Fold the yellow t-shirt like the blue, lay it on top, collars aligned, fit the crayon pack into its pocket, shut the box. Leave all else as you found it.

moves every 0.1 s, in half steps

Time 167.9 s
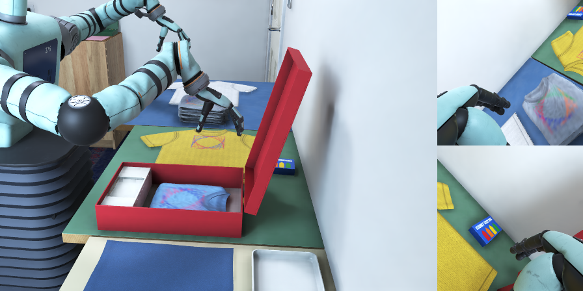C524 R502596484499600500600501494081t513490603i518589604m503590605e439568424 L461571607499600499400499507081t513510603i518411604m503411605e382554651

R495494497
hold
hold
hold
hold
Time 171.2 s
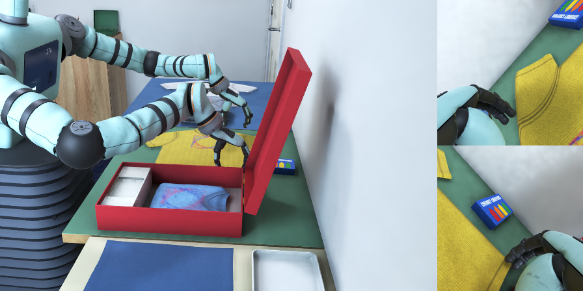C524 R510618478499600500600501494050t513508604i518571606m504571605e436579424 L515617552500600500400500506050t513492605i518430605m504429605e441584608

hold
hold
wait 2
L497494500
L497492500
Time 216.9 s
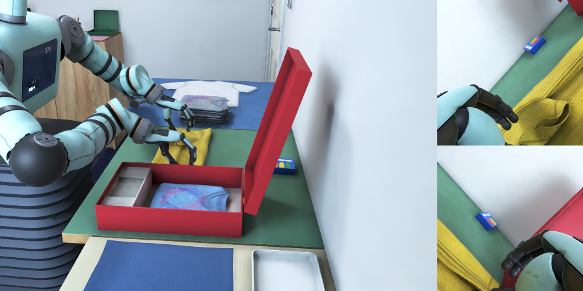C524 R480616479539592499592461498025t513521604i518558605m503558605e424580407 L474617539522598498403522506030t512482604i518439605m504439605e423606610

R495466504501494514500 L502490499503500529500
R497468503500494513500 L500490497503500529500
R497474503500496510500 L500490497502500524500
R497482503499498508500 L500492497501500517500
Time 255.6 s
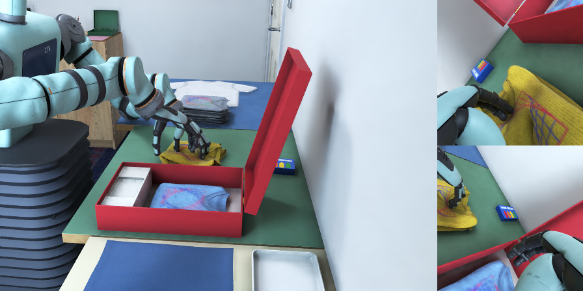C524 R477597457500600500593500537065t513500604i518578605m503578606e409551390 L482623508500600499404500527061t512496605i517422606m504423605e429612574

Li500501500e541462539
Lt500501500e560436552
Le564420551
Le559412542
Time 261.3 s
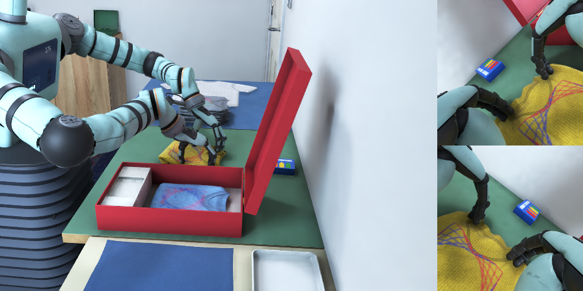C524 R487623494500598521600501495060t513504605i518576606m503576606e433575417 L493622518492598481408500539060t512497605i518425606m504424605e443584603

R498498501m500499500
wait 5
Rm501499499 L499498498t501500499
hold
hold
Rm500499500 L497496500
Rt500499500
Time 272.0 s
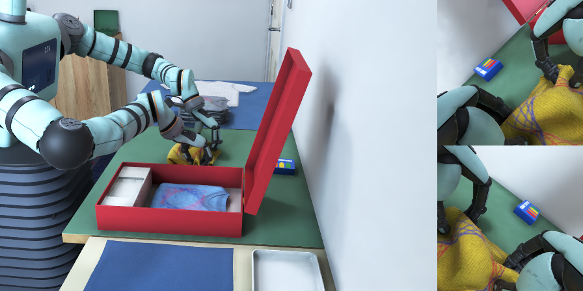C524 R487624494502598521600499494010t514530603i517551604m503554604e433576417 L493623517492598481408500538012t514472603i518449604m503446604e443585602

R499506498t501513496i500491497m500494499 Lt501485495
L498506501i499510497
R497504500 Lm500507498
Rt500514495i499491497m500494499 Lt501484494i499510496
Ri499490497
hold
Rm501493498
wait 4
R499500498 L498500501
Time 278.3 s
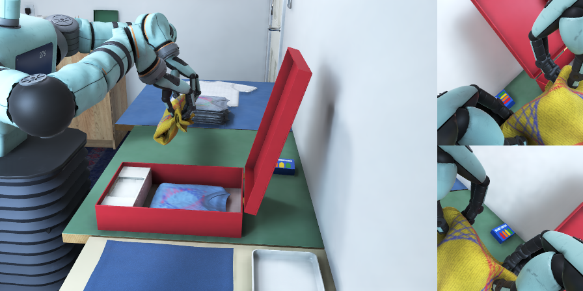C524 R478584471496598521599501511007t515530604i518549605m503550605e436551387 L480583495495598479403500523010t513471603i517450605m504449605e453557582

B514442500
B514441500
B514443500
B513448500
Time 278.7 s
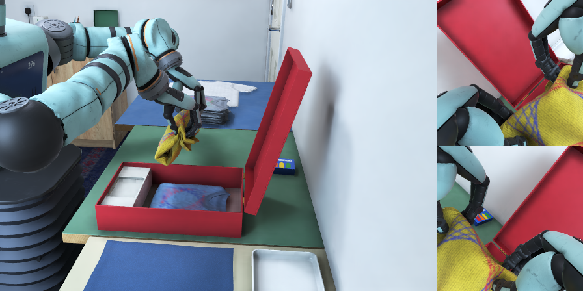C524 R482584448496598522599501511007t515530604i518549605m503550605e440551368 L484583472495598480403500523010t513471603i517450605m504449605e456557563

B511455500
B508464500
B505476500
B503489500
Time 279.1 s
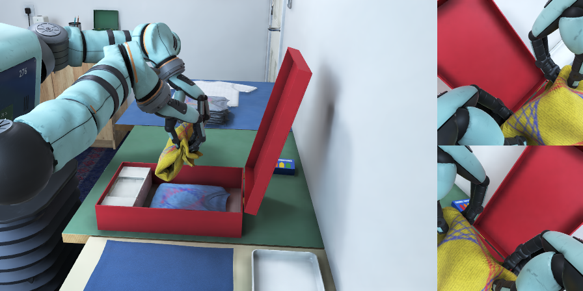C524 R484584434496597522599501511007t515530604i518549605m503550605e442551352 L486583458495598480403500523010t513471603i517450605m504449605e459557547

hold
hold
hold
hold
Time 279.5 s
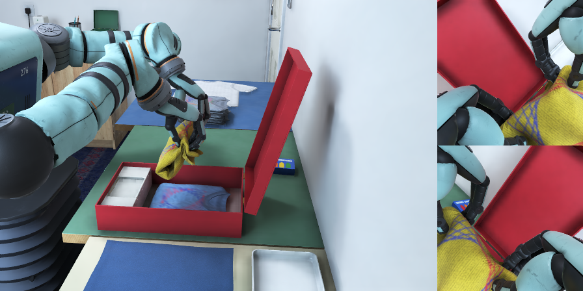C524 R485584435496598521599501511007t515530604i518549605m503550605e443551351 L486583459495598479403500523010t513471603i517450605m504449605e459557546

hold
hold
hold
R497502503 L498504504
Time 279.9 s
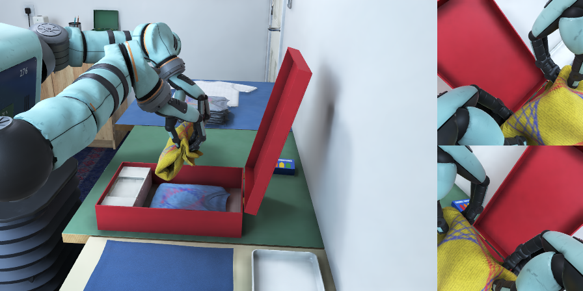C524 R485584435496598521599501511007t515530604i518549605m503550605e442551351 L486583459495598479403500523010t513471603i517450605m504449605e459557546

R497510500500502500500 L498512501500502500500
R496516495 L497518497
R496522495500504500500 L499522496500502500500
R495524497 L499526496500504500500
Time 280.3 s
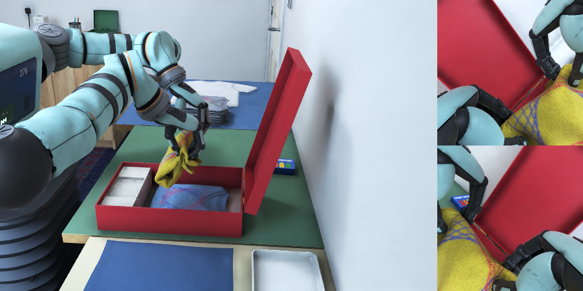C524 R484589434497598522600501509007t515530604i518549605m503550605e442553351 L486588458494598480403499525010t513471603i517450605m504449605e459560546

R494524499499502498500 L500526497
R494524499499504498500 L502524499500504500500
R496526498500504500500 L502524499
R499524498500504500500 L502524499499502498500
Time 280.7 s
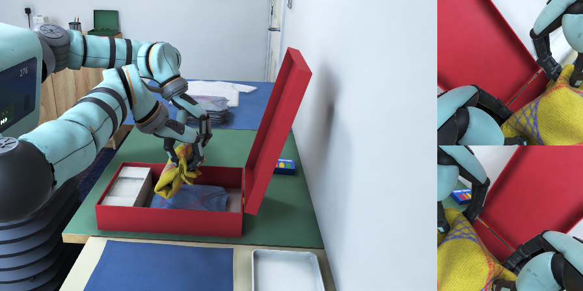C524 R484595434498598522600501507007t515530604i518549605m503550605e442557350 L487595458493598480404499528010t513471603i517450605m504449605e458565546

R500526500 L503524497
R503526500 L505526496500502500500
R507526499 L506526498
R511524501 L510524500
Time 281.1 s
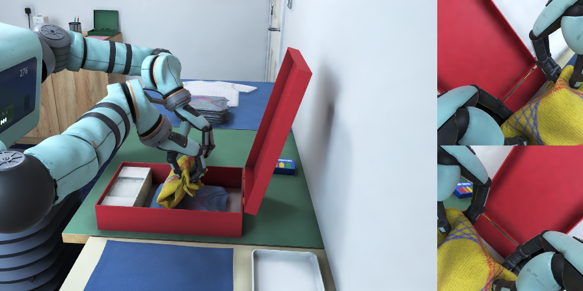C524 R485602434498598521600501506007t515530604i518549605m503550605e442561351 L489601457493598480404499529010t513471603i517450605m504449605e457570546

R514520502 L511522501
R517518499 L516518500
R517518499 L517516499
R520518497 L522516498
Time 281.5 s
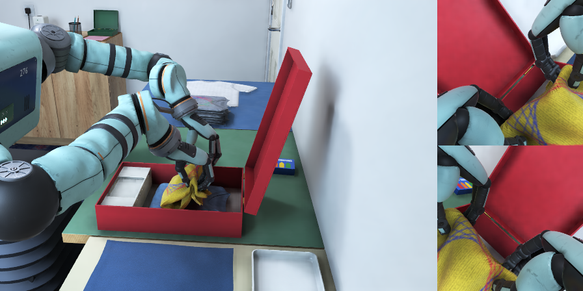C524 R490606434498598521600501506007t515530604i518549605m503550605e442565352 L493606457493598480404499529010t513471603i517450605m504449605e457573545

R523518497 L522514498
R517516499 L517516499
R507518499 L510518500
R502522499 L501520502
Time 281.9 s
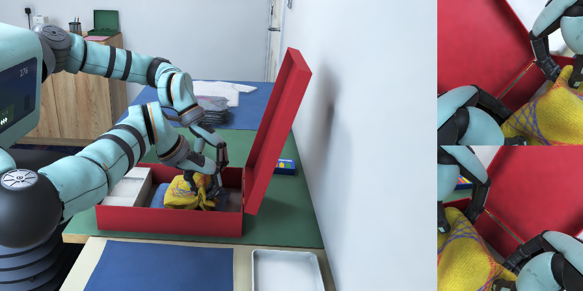C524 R493611433498598521600501506007t515530604i518549605m503550605e442568353 L497610457493598480404499529010t513471603i517450605m504449605e456576544

R497522500 L496522501
R496518501 L493520501
R496514501 L494514502
L496506501
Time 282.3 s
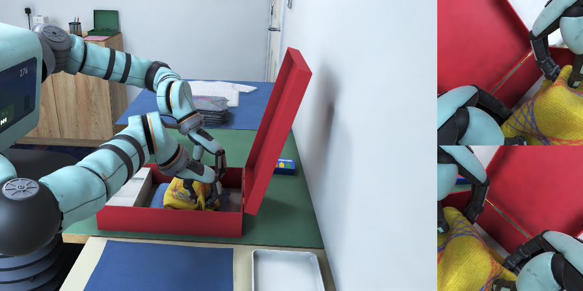C524 R493615433498598521600501506007t515530604i518549605m503550605e441571353 L496615457494598480404500529010t513471603i517450605m504449605e455579544

hold
hold
hold
R497502500 L498502501
R496506501 L497506503
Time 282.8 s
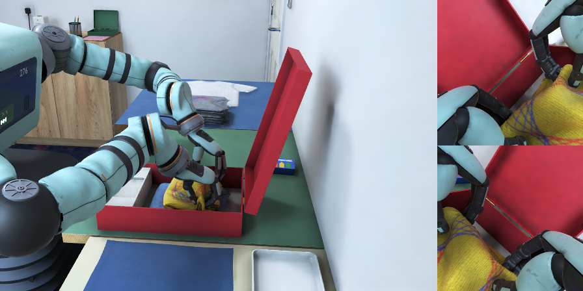C524 R493616433498598521600501506007t515530604i518549605m503550605e441572353 L496615457494598480404500529010t513471603i517450605m504449605e455579544

R496508501 L497506503
R496508501 L497508503
R494508502 L495510504
R495510504 L497508503
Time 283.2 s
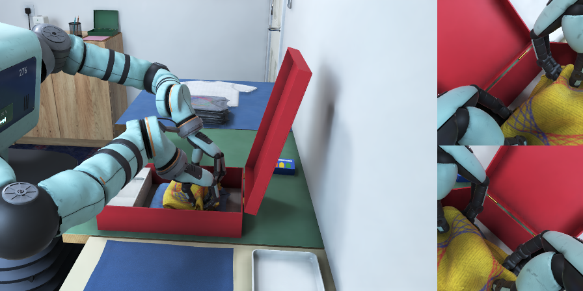C524 R492618434498598521600500506007t515530604i518549605m503550605e441573353 L495617458494598480404500529009t513471603i517450605m504449604e454580545

Rm501494498 L500508503
hold
L498506501
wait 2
L498504501
R497504500 L498502501
R499502498 L500502500
L500500500
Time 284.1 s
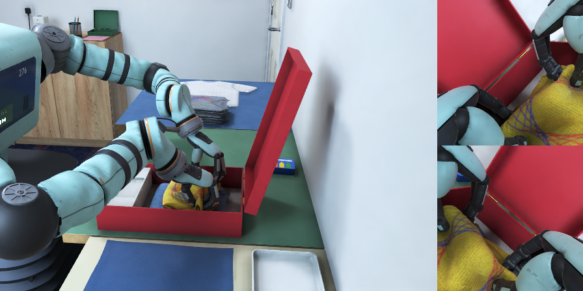C524 R492618434498598521600500506007t515530604i518549605m504550605e441573353 L496617458494598480404500529009t513471603i517450605m504449604e454580545

R497502500 L498500501
R497500500
L498500501
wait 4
L500500500
hold
R497500500 L498500501
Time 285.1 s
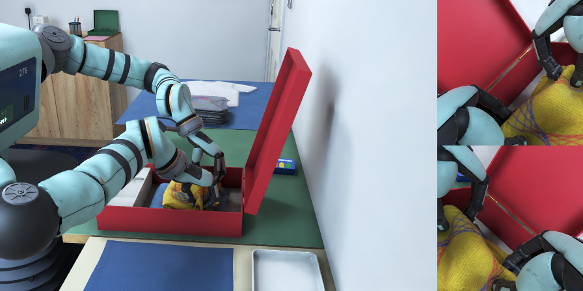C524 R492617434498598521600501506007t515530604i518549605m504550605e441573353 L495616458494598480404500529009t513471603i517450605m504449604e454580545

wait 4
Rt500516494i499490496m500495498 Lt501485495i500510497m500505499
Rt499507497i499497498m500500499 Lt500493498i500503499m499500500
Rt498494500i500507500m500507500 Lt500505500i500494500m499494500
Rt498488501i500511501m500510501 Lt499510501i500490500m500491500
Rt498488501i500511501m500509501 Lt499511501i500490500m500492500
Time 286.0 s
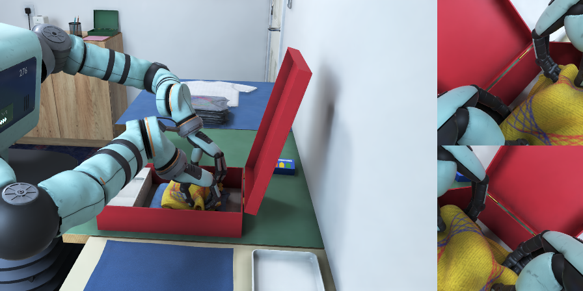C524 R492618434498598521600501506022t514523604i518557605m504557605e441573353 L495617458494598480404500529022t513477604i517443605m504442605e454580545

Rt498490500i500509500m500507500 Lt499510501i501492501m500493501
Rt498493500i500506500m500506500
Rt499495500 Lt500505500m500497501
Lt500503500i500499500
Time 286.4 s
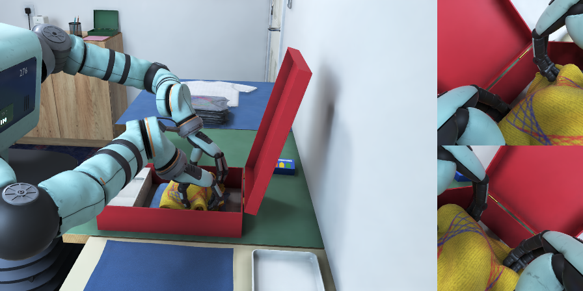C524 R492618434498598521600501506036t512515604i518563605m504563605e441573353 L495617458494598480404500529035t513485604i518437606m504438605e454580545

Rt500503500i500501500m500501500
R500500500t501511499i500495500m500497500 Lt500497500i500502500m500500499
Rt502518497i500490499m500495499 Lt501491499i500506499m500502499
Rt502518496i500489498m500494499 Lt501485497i499510498m500504499
Rt501511497m500495499 Lt501485497i499510498m500505500
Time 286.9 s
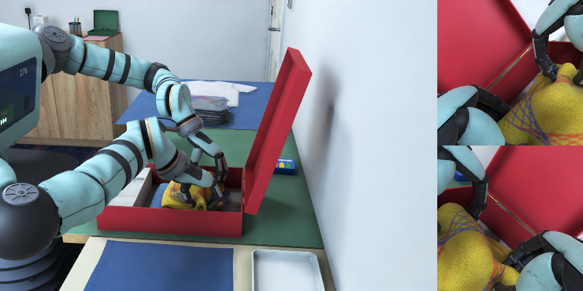C524 R492618433498598521600501506014t514530602i518556604m504558604e441573353 L496617458494598480404500529021t513476603i518444605m504440604e454580545

Rt500503500i500497500 Lt500491498i500506499
Rt499498501i500499500m500498500 Lt500498500i500502500
Rt499498501 Lt500500501
Rt499498501i499500500m500499501 Lt500501500i500501500
Rt499497501i500502501m500500501 Lt500502500i500499500m500499500
Rt499491501i500507501m500505501 Lt500508501i500494501m500495501
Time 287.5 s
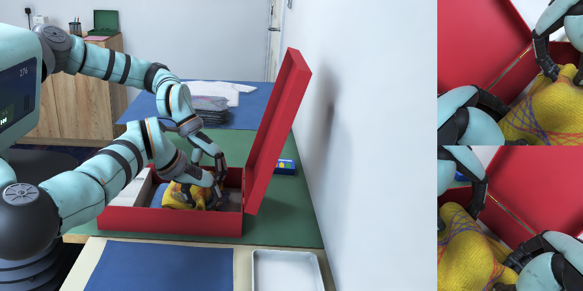C524 R492618433498598521600501506018t513527604i517556605m504557605e441573353 L496617458494598480404500529020t513476604i518444605m504442605e454580545

Rt499485501i500511501m500510501 Lt499513501i500488501m500490501
Rt500485500i500511500m500511500 Lt499513500i500488500m500490500
Rt500486500i500510500m500511500 Lt500512500i500490500m500492500
Rt500490500i500507500m499509500 Lt500509500i500493500m500494500
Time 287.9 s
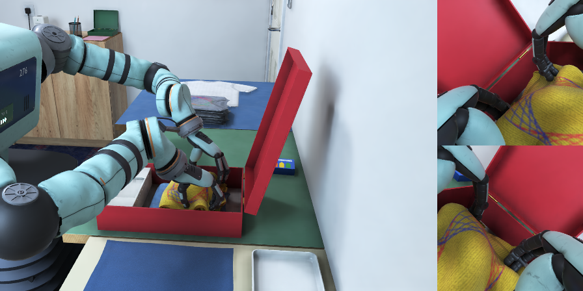C524 R492618433498598521600501506043t513512604i517567605m504567605e441573353 L495617458494598480404500529044t512489604i518432605m504432605e454580545

Rt500492499i500505499 Lt500506500i500495500
Rm499504500 Li500497499
hold
Rt500505500i500497500m500499500 Lt500494500i500502500m500501500
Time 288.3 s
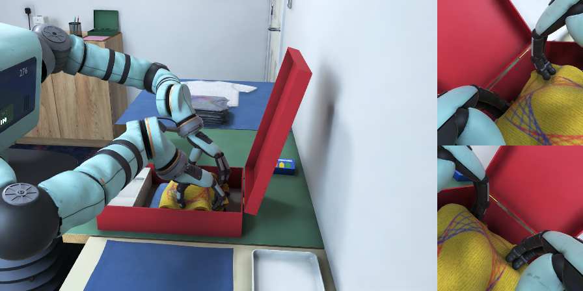C524 R492618433498598521600501506054t513505604i517572605m503571605e441573353 L496617458494598480404500529053t512494604i518428605m504429605e454580545

Rt501514500i500492500m500496500 L500500500t501487499i500506500m500504499
Rt501520499i500488500m500494500 Lt501482498i500510500m500506499
Rt501517498i500489499m500494499 Li500509500m500506500
Rt500509499m500494500 L497498500t500493500
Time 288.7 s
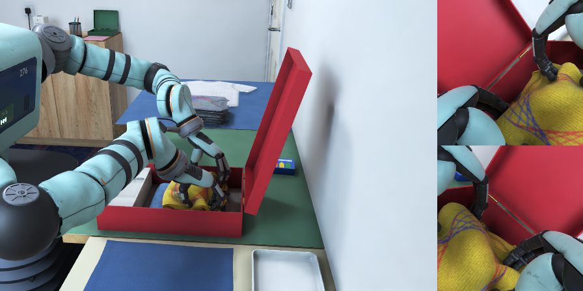C524 R492618433498598521600501506030t514522603i517561605m503566604e441573353 L496617458494598480404500529031t513479603i518436605m504434604e454580545

Rt500502500i500496500m500495500 Lt500499500m500504500
Rt499498501i500499501 Lt500500501m500504500
Rt499497501 Lt500502501m500503500
Rm500497500 Li499500500
Rt500495501i500503500m500501501 Lt500504500i500497500m500498500
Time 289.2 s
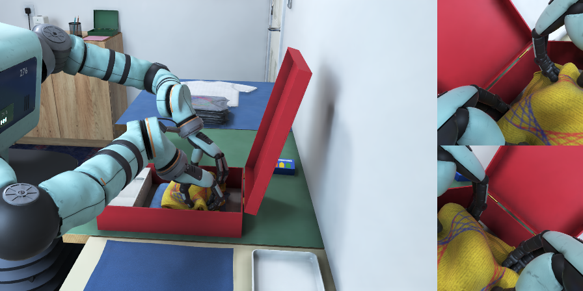C524 R492618433498598521600501506026t513522604i517559605m503562605e441573353 L496617458494598480404500529028t513479604i518439605m504438605e454580545

Rt500487501i500511501m500508501 Lt499512501i500490501m500491501
Rt500481501i500517501m500514501 Lt499518500i500485500m500486500
Rt500482500i500516500m500515500 Lt500517500i500487500m500487500
R498500501t500485499i500513499m500513500 Lt500514499i500490499m500490499
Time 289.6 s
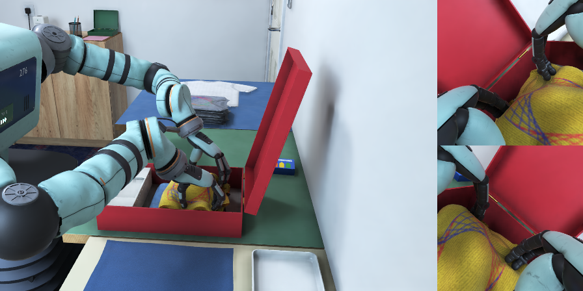C524 R492618433498598521600501506054t513506605i517573606m503573605e441573353 L496617458494598480404500529056t512494605i518426606m504426605e454580545

Rt500490498i500509498m500509499 Lt500510499m500493499
Rt500493499m500507500 Li500499500m500495500
Rm500505500
Ri501500500 Lt501501500
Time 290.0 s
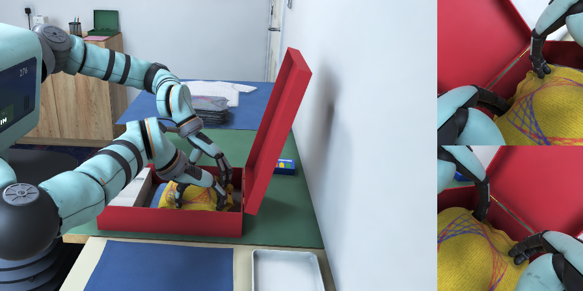C524 R492618434498598521600501506071t513497604i517582604m504580605e441573353 L496617458494598480404500529070t512503604i518422605m504419605e454580545

Rt500499500i500497501 L497498500t501496501i500502501m500501501
Rt500507501i500493501m500499500 L497500500t500490501i500505500m500503500
Rt500512501i500491501m500496500 Lt500485501i500508500m500505500
Rt500515501i500491501m500495501 Lt500484500i500509500m500506500
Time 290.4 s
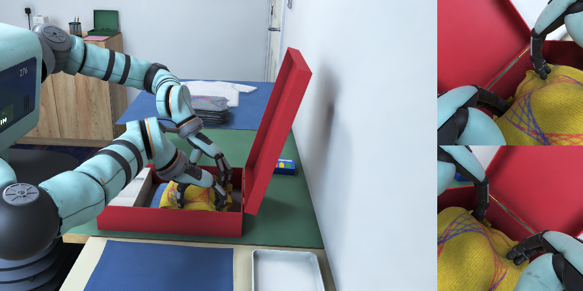C524 R492618434498598521600501506060t513504605i518575605m504578605e441573353 L496617458494598480404500529056t513493605i518428606m504422605e454580545

Rt500510500m500496500 Lt500490500m500506500
Rt500504500m500496500 Li500504500m500506500
Rm500496500 Li500504499m500506500
Ri500498499m500496500 Lt500499499m500505500
